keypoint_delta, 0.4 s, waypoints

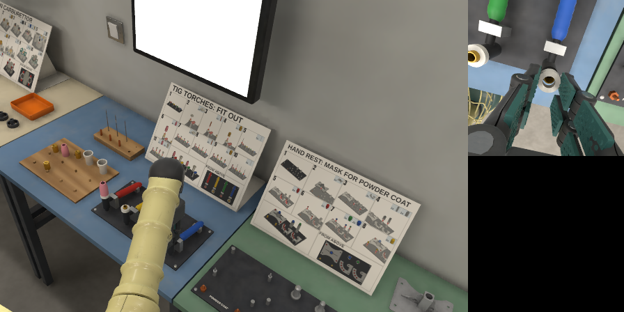R -96 914 718, 0 100 0, 82 0 -58, 24. Base. Camera 1026, 6 64 76, 100 -10 0

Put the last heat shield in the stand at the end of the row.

R501505500504500497495500503 B500500500
